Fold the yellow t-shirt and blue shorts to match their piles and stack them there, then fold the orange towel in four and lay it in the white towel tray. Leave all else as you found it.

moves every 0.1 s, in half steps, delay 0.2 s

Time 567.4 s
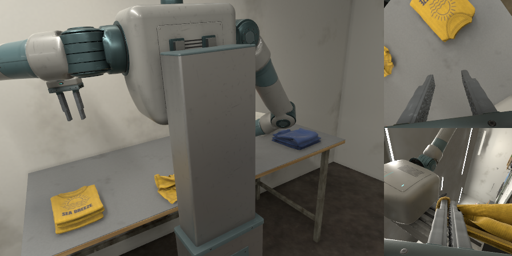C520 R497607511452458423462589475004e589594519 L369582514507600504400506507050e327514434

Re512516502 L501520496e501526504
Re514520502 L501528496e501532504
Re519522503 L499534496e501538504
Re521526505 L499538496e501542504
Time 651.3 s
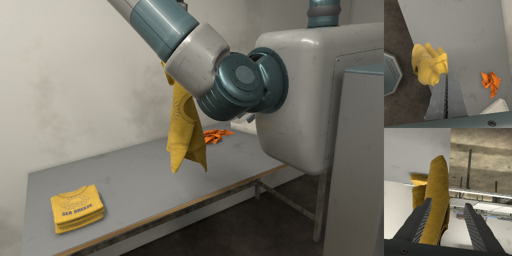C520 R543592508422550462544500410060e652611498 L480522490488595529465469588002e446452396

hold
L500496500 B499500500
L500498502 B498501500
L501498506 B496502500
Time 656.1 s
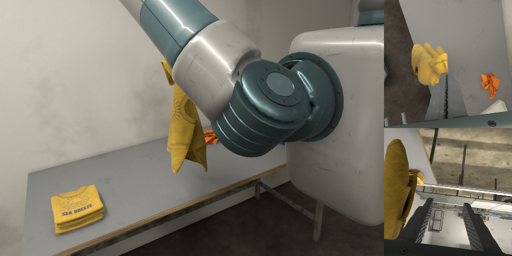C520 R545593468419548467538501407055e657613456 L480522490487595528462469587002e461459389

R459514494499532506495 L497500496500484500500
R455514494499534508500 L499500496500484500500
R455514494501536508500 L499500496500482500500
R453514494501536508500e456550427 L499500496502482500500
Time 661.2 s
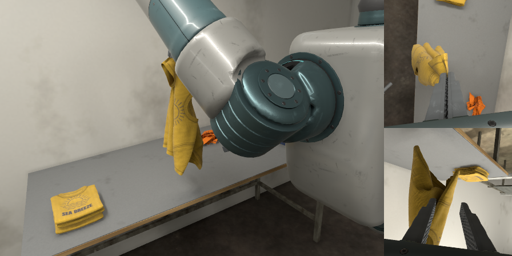C520 R520602466411534529469501405045e630637408 L479523489478595522434469569002e469456392

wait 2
R502498498500500500503
R501500504500494500500
R499504510500490502495
R496506517500484502500
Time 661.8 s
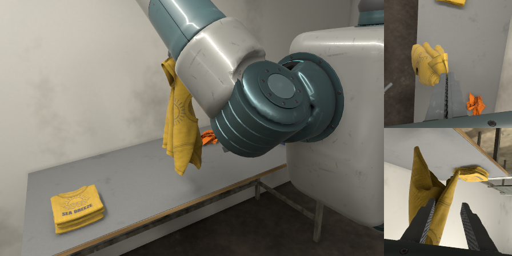C520 R520602466411534529470501405048e630637409 L479523489478595522434469569002e469456392

R495506521500480502500
R493506525500476502500
R492508529500472502500
R490510530500470502500
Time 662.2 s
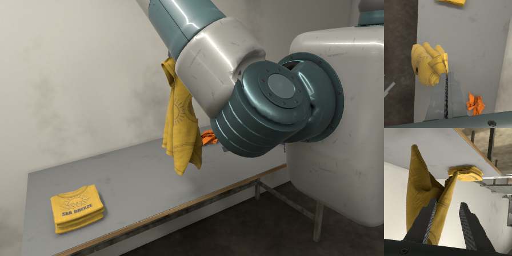C520 R519603470408534519480500402043e635635419 L479523489478595522434469569002e468456392

R488510532500470502497
R488510530500470502507
R486510528500472502500e504472570
R485510524500474502500
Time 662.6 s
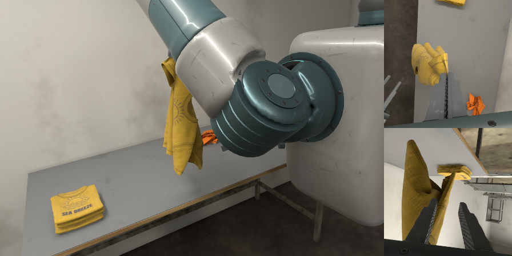C520 R517605475406533503497500400040e640630434 L479523489478595522434469569002e468456392

R485510522500476502500
R486508518500478502500
R488506516500482502500
hold
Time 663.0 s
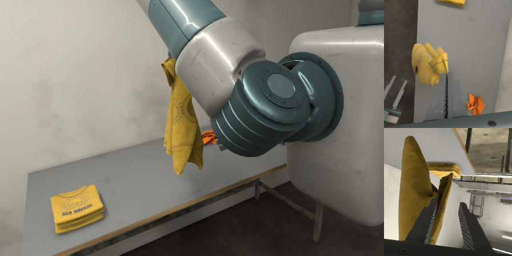C520 R515607480406531489512500401040e639626443 L479523489478595522434469569002e469456392

R497500505500494500500
hold
hold
hold
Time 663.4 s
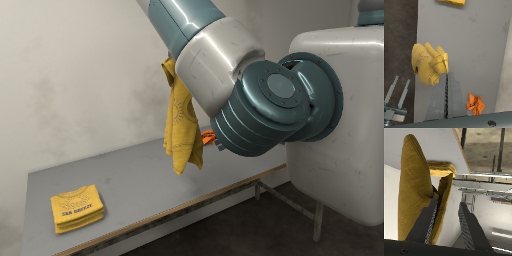C520 R514608481406531484517500402040e638624446 L479523489478595522434469569002e468456392

hold
hold
hold
R497498496
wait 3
R490498497499500506503
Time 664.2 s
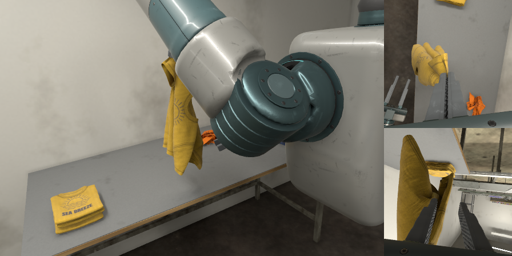C520 R513608481406531484517500402040e638624446 L479523489478595522434469569002e468456392

R475500497497500510495
R461502495496498517500
R451504495497498521495
R447504495497496525500
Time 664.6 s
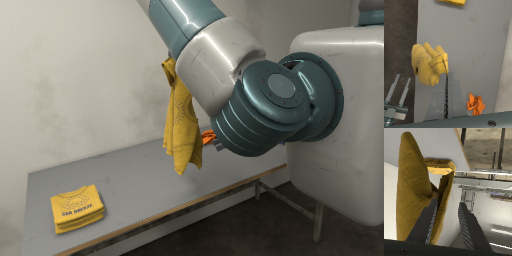C520 R510608481405526483518500402035e635625445 L479523489478595522434469569002e469456392

R447504495497496525500
R453504496497498523500
R461502497497498519500
R475502497
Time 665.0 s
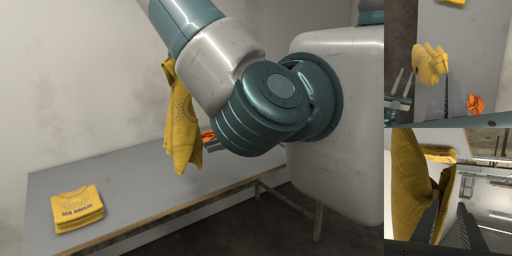C520 R501609480403512480520501402034e627628440 L479523489478595522434469569002e469456392

R488500498499500506500
hold
hold
hold
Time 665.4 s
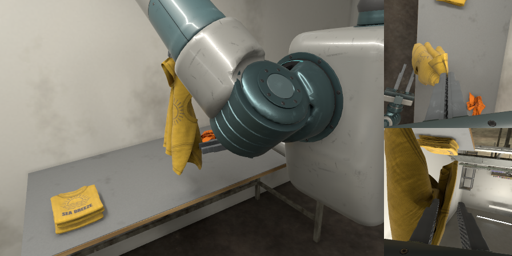C520 R498610480402507479521500402034e624629439 L479523489478595522434469569002e468456392

hold
hold
hold
hold
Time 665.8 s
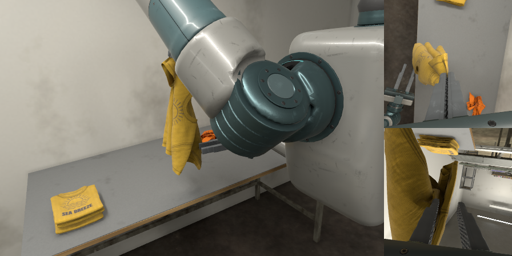C520 R498610480402507480521500402034e624629438 L479523489478595522434469569002e468456392

hold
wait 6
R495498497
R472498490
R447500481
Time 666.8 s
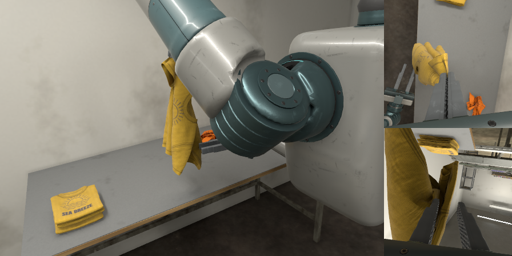C520 R498610480402507480521500402034e624629438 L479523489478595522434469569002e468456392

R434500479
R439498480
R454498486
R468498490
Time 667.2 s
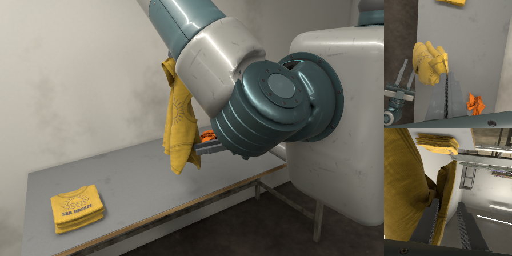C520 R490610478402507479521500402034e617629438 L479523489478595522434469569002e469456392

R481498493
R487498496
hold
hold
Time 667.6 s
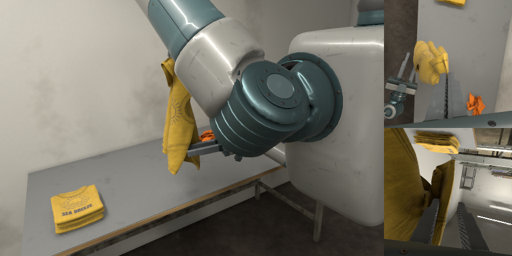C520 R484610477402507479521501402034e613628438 L479523489478595522434469569002e469456392

L502498498
R500498498
hold
hold
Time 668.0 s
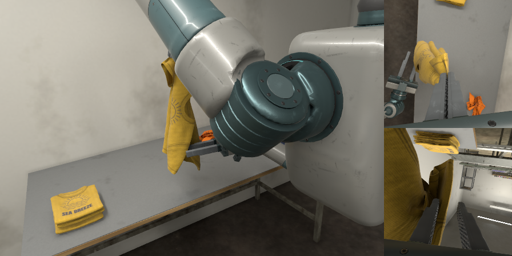C520 R483610477402507480521500402034e613628438 L479523489478595522434469569002e469456392

hold
hold
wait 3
R502498498500500500492
hold
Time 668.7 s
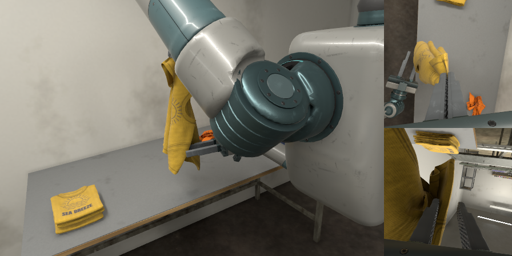C520 R483610477402507480521500402034e613628438 L479523489478595522434469569002e469456392

R502498500500500500490
hold
R500498500500500500492
R500498500
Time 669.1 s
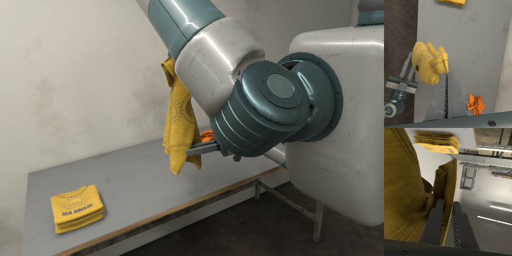C520 R483610477402507480521500402017e613628438 L479523489478595522434469569002e469456392

R500496500500500500495
hold
R502496500
R502498500
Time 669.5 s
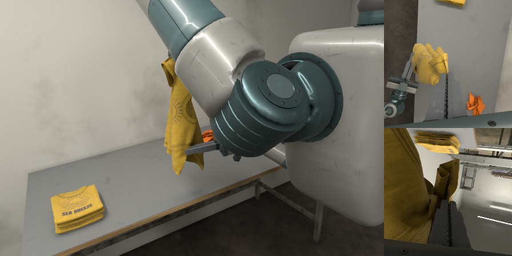C520 R483610477402507479521500402003e613628438 L479523489478595522434469569002e469456392

hold
hold
hold
hold
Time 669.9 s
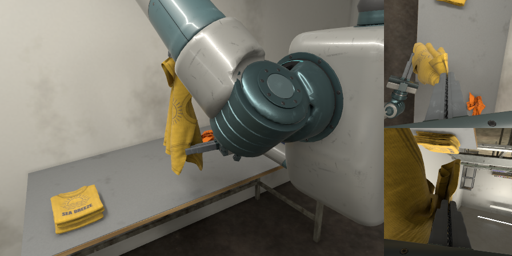C520 R483610477402507479521500402003e613628439 L479523489478595522434469569002e469456392

hold
hold
hold
R504496501504500497500 L497498494502500500500
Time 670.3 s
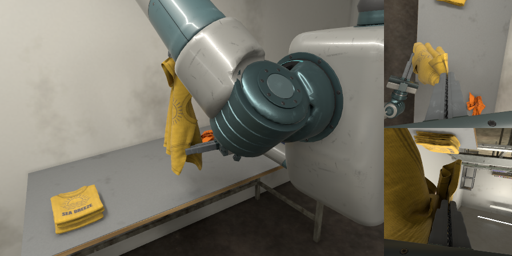C520 R483610477402507480521500402003e613628439 L479523489478595522434469569002e469456392

R511492505505500495500 L491496491502502500500
R515488508509500493500 L486494488502504502500
R520486511511500490500 L482494486502504502500
R522484513513498488500 L480496485502506502500
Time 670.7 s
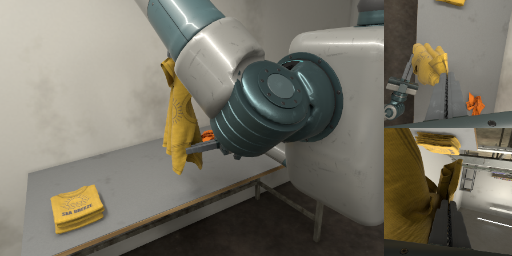C520 R485609478403510480520502402003e614627440 L478523488478595523435468569002e467456391

R524480515513498488500 L476496485502506502500
R527478517514498486500 L473498483502508502500
R528476516516498486500 L471498482504508501500
R533474520518498483500e514476544 L471500480504508501500
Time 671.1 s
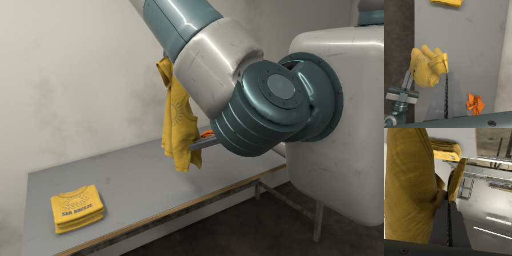C520 R488606481404518480522508403003e617625446 L474523486478594525438467571002e464456387

R533470520518498481500e514472546 L469498478504508501500
R535466521520498481500 L469500478504510501500
R533462522522498481500 L467502478504510501500
R533462522521498479500 L469506478504512501500
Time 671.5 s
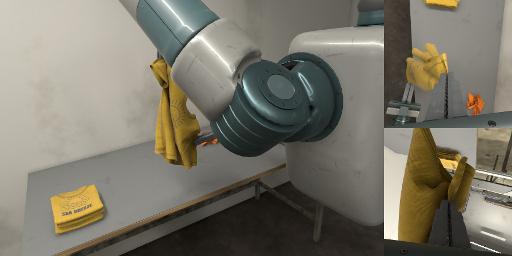C520 R494602484406529482524516404003e620620454 L468523483479593529442464573002e458456382

R533460522521498479500 L467506478505512503500
R534456524523498479500 L469506478505512503500
R534452526525498478500 L468508476505512503500
R532450526525498476500 L469510478505512503500
